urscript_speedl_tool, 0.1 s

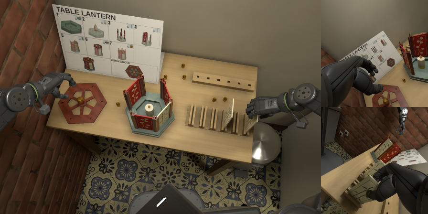R 345 907 295, -1 100 0, -100 -1 9, 24, tips 13 21 104, 18 57 106, 4 58 106, -10 58 102, -23 59 92. L -308 803 353, 27 96 6, -36 15 -92, 30, tips 12 -18 105, 20 -60 105, 6 -61 105, -8 -34 55, -18 -33 50. Base. Camera 1063, 0 94 34, 100 0 0

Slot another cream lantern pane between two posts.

speedl(in_tool([0.000, 0.000, 0.000, 0.00, 0.00, 0.00]), a=5) # right
rq_move(178) # right
set_thumb([0.000, 0.000, 0.000]) # right
set_index([0.000, 0.000, 0.000]) # right
set_middle([0.000, 0.000, 0.000]) # right
set_ring([0.000, 0.000, 0.000]) # right
set_little([0.000, 0.000, 0.000]) # right
speedl(in_tool([0.000, 0.000, 0.000, 0.00, 0.00, 0.00]), a=5) # left
rq_move(163) # left
set_thumb([0.000, 0.000, 0.000]) # left
set_index([0.000, 0.000, 0.000]) # left
set_middle([0.000, 0.000, 0.000]) # left
set_ring([0.000, 0.000, 0.000]) # left
set_little([0.000, 0.000, 0.000]) # left
set_base([0.000, 0.000, 0.00])
